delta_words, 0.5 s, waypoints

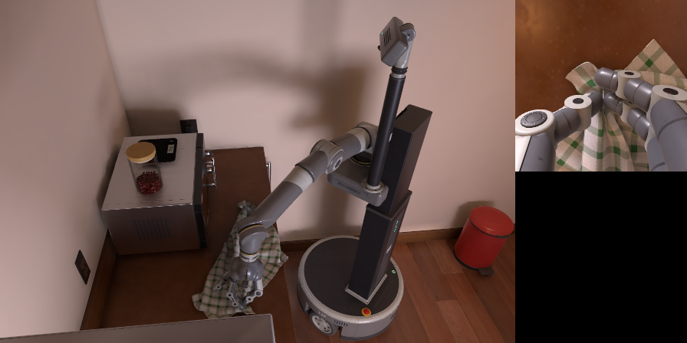R -67 1195 754, -12 95 -27, -99 -10 11, 0, tips 0 -10 175, 30 2 174, 0 13 179, -30 106 172. Camera 2166, -1 64 77, 100 1 0

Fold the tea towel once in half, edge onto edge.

R right 20 near 60 tipnear 8 cw 6 tipleft 4t500509496i500500500m500488496r500501499
